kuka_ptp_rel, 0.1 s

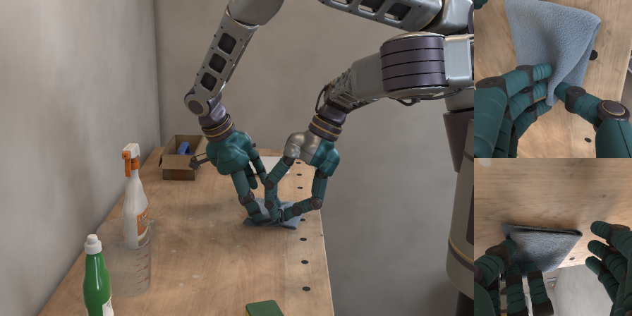R joints 9 63 -62 100 31 48 60, 308 -642 55, -44 8 -89, -59 -78 22, 130, tips 0 -81 232, 37 78 235, 0 77 235, -37 77 234. L joints -30 101 53 97 -120 74 86, 304 -529 53, 34 -25 -91, -55 73 -41, 6, tips 0 17 229, 37 -14 233, 0 -18 234, -37 -14 233. Torso joints 281. Camera 1315 472 699, -61 -72 -33, -76 65 0

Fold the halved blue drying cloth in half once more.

R: GRIP(130.7)
L: GRIP(0.0)
L: SET_thumb({thumb_x 0.0, thumb_y -1.4, thumb_z 0.0})
L: SET_index({index_x 0.0, index_y 1.2, index_z 0.0})
L: SET_middle({middle_x 0.0, middle_y 1.9, middle_z -0.2})
L: SET_ring({ring_x 0.0, ring_y 2.1, ring_z -0.1})
